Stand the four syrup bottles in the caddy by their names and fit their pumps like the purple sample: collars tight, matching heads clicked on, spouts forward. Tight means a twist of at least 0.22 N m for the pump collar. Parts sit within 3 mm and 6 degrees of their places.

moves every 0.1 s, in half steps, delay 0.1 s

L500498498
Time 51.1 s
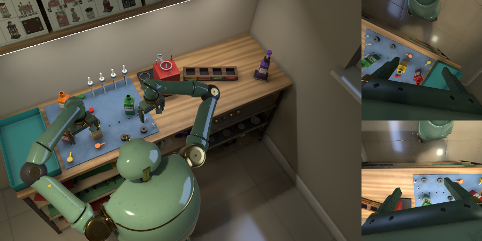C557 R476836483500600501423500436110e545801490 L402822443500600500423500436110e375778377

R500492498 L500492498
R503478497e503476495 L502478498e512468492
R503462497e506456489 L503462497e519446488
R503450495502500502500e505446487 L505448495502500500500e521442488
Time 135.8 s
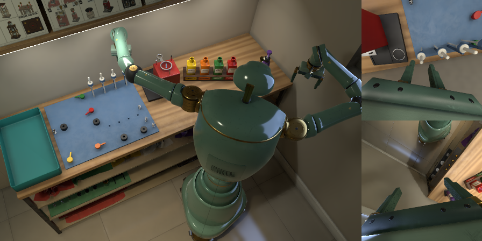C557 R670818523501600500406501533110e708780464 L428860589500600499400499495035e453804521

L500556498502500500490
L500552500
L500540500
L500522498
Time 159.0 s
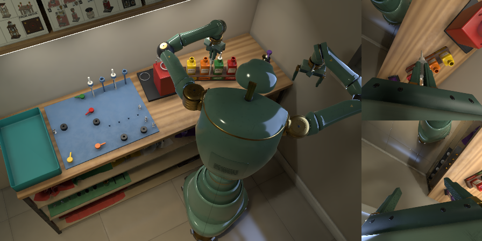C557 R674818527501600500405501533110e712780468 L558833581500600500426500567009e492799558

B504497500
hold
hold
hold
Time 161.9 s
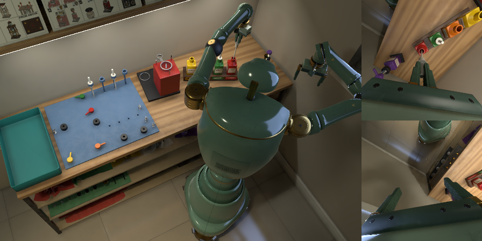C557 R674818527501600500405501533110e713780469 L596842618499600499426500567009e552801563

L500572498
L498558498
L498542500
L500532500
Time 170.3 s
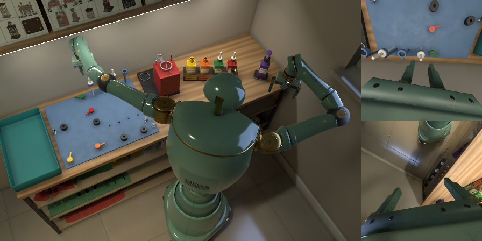C557 R638818506501600500406501533110e677780448 L379854564500600499404499472034e422803506

hold
hold
L504512501500498500500
L507522504
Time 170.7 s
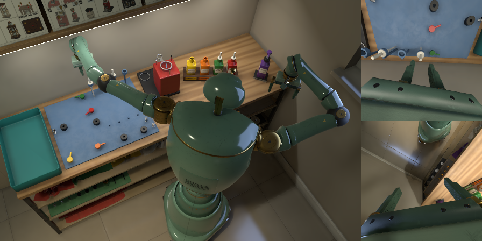C557 R638818506501600500406501533110e677780448 L379854564500600499404500471034e422804506

L505516503500498500500
L502504500
hold
hold
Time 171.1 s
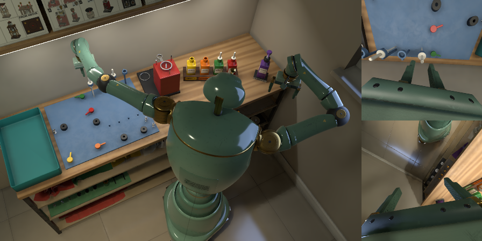C557 R638818506501600500406501533110e677780448 L380857564500600499405499470034e422804506

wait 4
L498498498
hold
hold
hold
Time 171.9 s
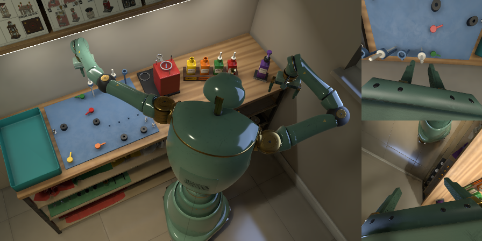C557 R638818506501600500406501533110e677780448 L380857564500600499405499470034e422804506

L500512500
L498528500
L498546500
L500558498500500500491
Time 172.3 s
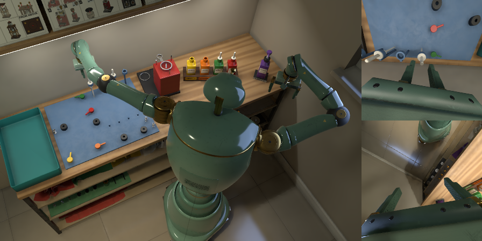C557 R638818506501600500406501533110e677780448 L380865564500600499405499470029e422805506

L500554498
L498540500
L500520500
hold
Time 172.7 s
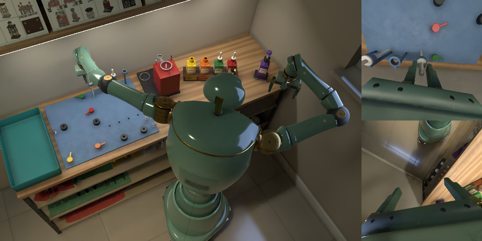C557 R638818506501600500406501533110e677780448 L379872564500600499405499470025e423808507

hold
L500500500502500500490
L500500500
hold
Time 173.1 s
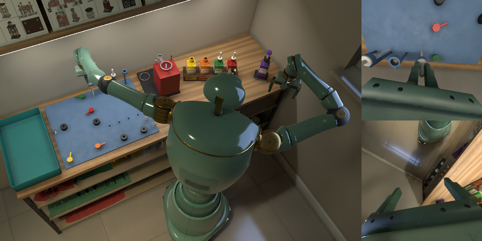C557 R638818506501600500406501533110e677780448 L379872564499600500405499470015e423808507

hold
L500500500500500500485
hold
hold
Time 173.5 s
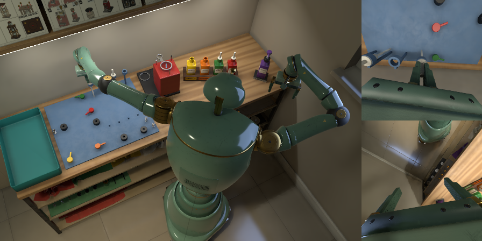C557 R638818506501600500406501533110e677780448 L379872564499600500405499470009e423808507

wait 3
L500478498
L500454498
L500430498
L500412498
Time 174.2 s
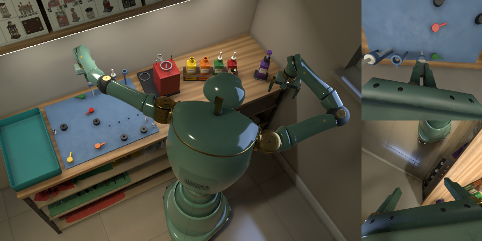C557 R638818506501600500406501533110e677780448 L380863564499600500405499470009e422805505

L500400500
L502394500
L508394500
L519404498
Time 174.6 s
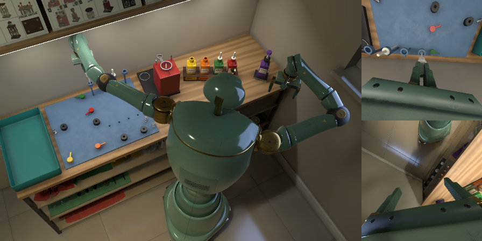C557 R638818506501600500406501533110e677780448 L380840564500600500405500470009e423801508

L548442496
L575480494
L592500489
L605502488
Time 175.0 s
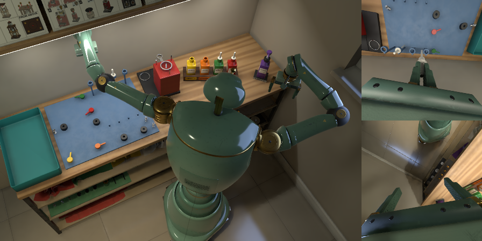C557 R638818506501600500406501533110e677780448 L394832563498600500405498470009e419801498

L611502487
L613502488
L613502488e496504491
L611500489e498506502
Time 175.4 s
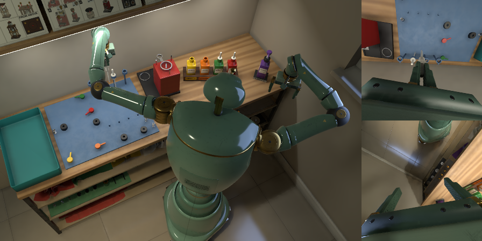C557 R638818506501600500406501533110e677780448 L419833561498600501405498470009e416801492

L611500489e504502511
L615500488
L613502488
L613502490
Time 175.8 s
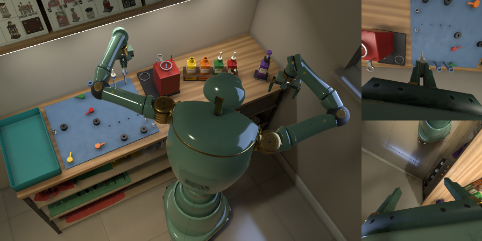C557 R638818506501600500406501533110e677780448 L440833559499600501405499470009e417801496

L611502489
L613502490
L613500490
L613500488
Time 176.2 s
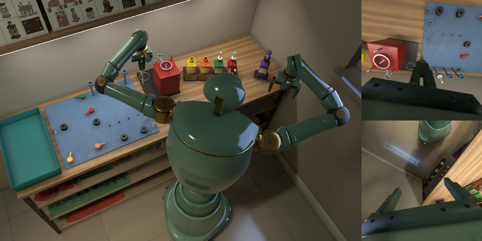C557 R638818506501600500406501533110e677780448 L468833557499600500405499470009e422802507

L613500488e538494561
L612502492
L611500500
L611500506
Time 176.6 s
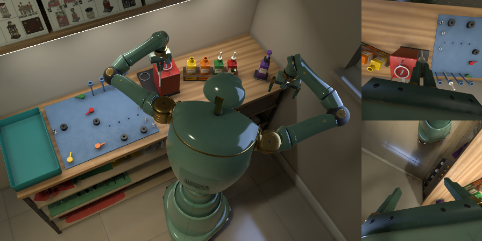C557 R638818506501600500406501533110e677780448 L489833556499600500405499470009e434800522

L608500519
L606500531
L601500543
L594500555e595508553
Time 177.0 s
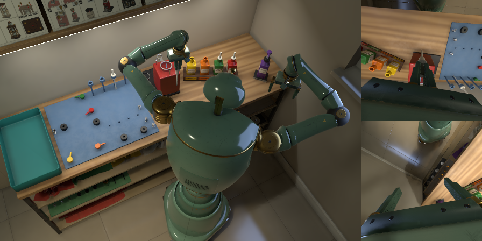C557 R638818506501600500406501533110e677780448 L515833563499600500405499470009e452799536

L588502566e593510543
L582502573e597506535
L577500578e598506528
L575502580e606508521
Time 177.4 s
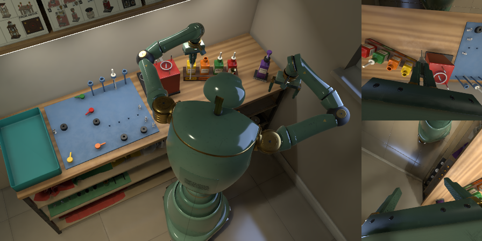C557 R638818506501600500406501533110e677780448 L533833579499600499405499470009e474800545

L570502573
L559502560
L539502539
L515500516
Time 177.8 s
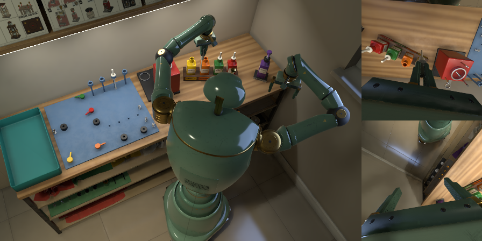C557 R638818506501600500406501533110e677780448 L546834592499600499405499470009e495799546

hold
hold
hold
L500500500
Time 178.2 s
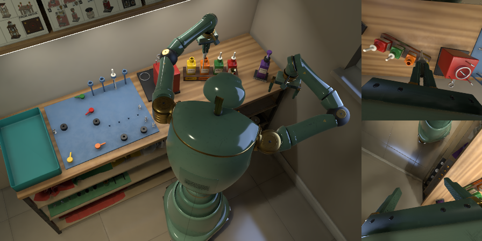C557 R638818506501600500406501533110e677780448 L546834592499600500405499470009e495799546

L500500500
B503498500
B508493500
B513488500
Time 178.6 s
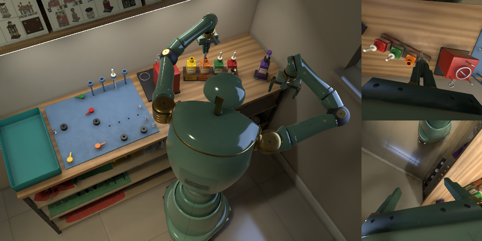C557 R638818506501600500406501533110e679780449 L547833593500600500405500470009e497799547

B517486500
B518485500
B518485500
B515487500
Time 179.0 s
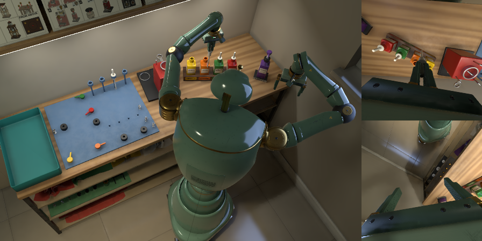C557 R648818512501600500406501533110e687780454 L557834599499600500405499470009e506799552

B511490500
B506495500
hold
hold
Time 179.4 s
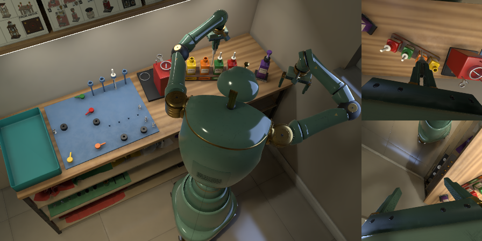C557 R652818514501600500406501533110e691780456 L561834601499600500405499470009e509799554

hold
hold
hold
hold
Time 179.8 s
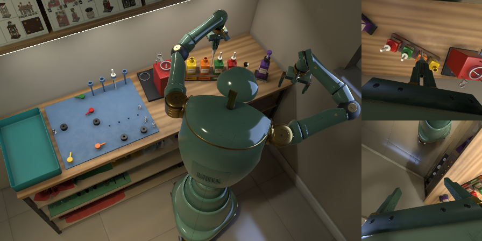C557 R652818514501600500406501533110e691780456 L561834601499600500405499470009e509799554

L495478505
L490460518
L478476544
L467500567
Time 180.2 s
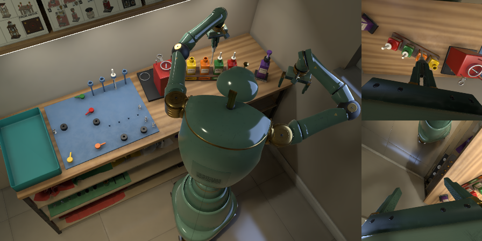C557 R652818514501600500406501533110e691780456 L558829606500600499405499470009e513795554

L466510564
L474510545
L487504524
L496500507
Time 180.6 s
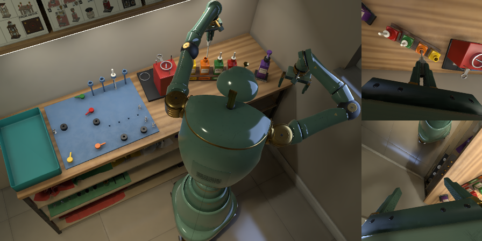C557 R652818514501600500406501533110e691780456 L552831615500600499405500470009e525791551

hold
hold
hold
hold
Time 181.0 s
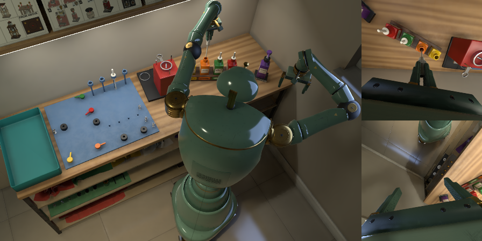C557 R652818514501600500406501533110e691780456 L552831616499600500405499470009e525792551

hold
hold
L498512498
L498530498
L498552500
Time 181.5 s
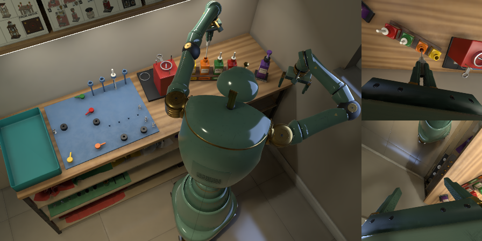C557 R652818514501600500406501533110e691780456 L552834616499600500405499470009e522795552

L500568498
L500574498
L498572500
L500558500
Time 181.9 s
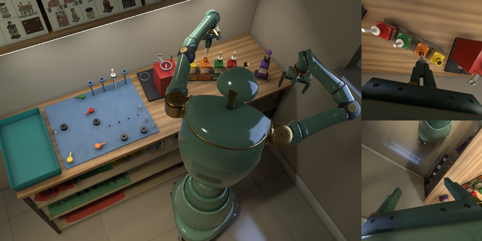C557 R652818514501600500406501533110e691780456 L552850616499600500405499470009e517805553

L500542500
L500532498
L498528498
L498524500
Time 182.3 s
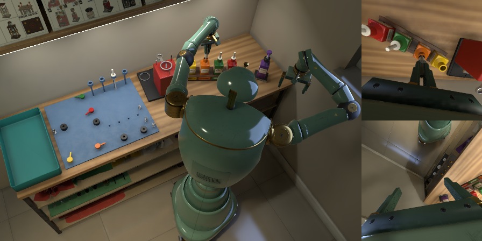C557 R652818514501600500406501533110e691780456 L552859616499600500405499470009e516810553

L500520500
L500524498
L500528498
L498526500
